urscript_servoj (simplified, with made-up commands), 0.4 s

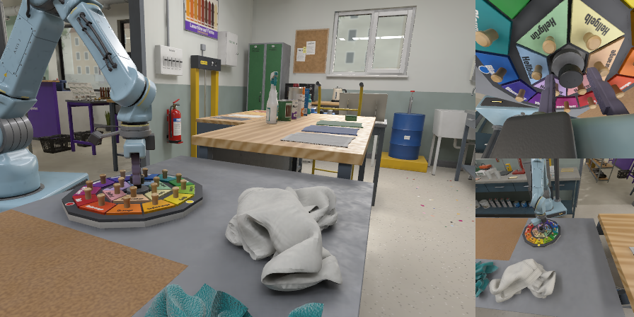R joints 7 25 -12 116 -4 46 -54, 481 -128 59, 0 0 -100, 29 -96 0, 44. Torso joints 436. Base. Camera 734 -825 268, -2 97 -23, 100 3 3
servoj([0.1258, 0.4437, -0.2156, 2.0237, -0.0632, 0.7998, -0.9404])
rq_move(100)
set_torso([0.436])
set_base([0.000, 0.000, 0.0000])

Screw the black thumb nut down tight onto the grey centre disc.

servoj([0.2073, 0.4318, -0.1278, 2.0368, -0.1196, 0.7882, -1.2082])
set_base([0.000, 0.000, -0.0005])
